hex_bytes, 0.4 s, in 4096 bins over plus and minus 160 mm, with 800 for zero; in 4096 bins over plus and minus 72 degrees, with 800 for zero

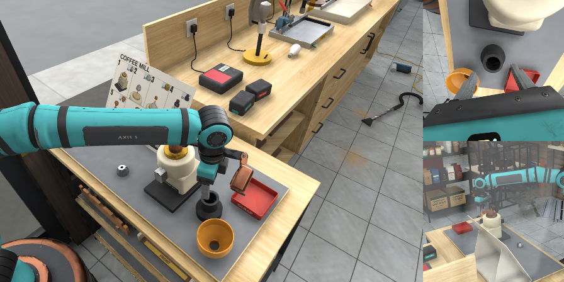R 23 651 501, 0 100 0, 28 0 96, 74. Camera 807, 3 69 73, 100 -4 0

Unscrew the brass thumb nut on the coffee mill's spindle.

9808904FA805804BAEAB8
